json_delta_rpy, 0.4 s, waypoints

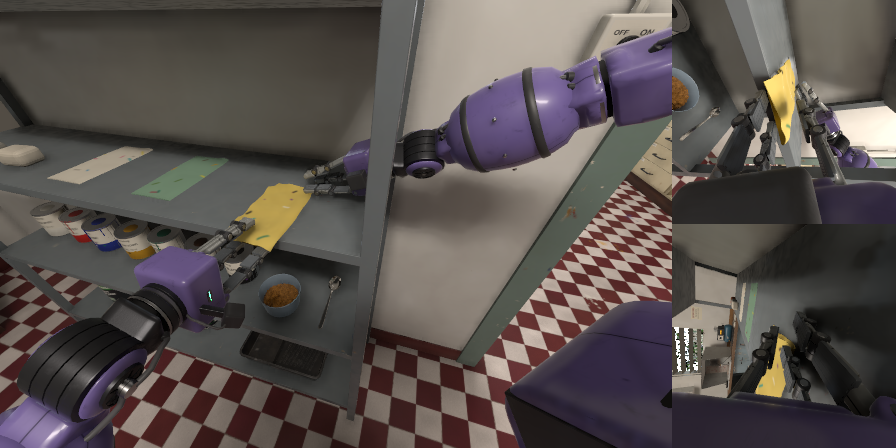R 699 -255 944, 73 55 -41, -27 -31 -91, 17. L 585 -63 932, 68 -71 -18, 12 -14 98, 38. Camera 213 -42 1232, 68 -38 -62, -48 -87 0

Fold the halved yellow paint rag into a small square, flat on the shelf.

{"right": {"position": {"x": 0.3, "y": -0.1, "z": -0.5}, "rotation": {"roll": -0.1, "pitch": 0.0, "yaw": 0.0}}, "left": {"position": {"x": -1.9, "y": 1.6, "z": 7.2}, "rotation": {"roll": 0.0, "pitch": 0.0, "yaw": 0.1}}}
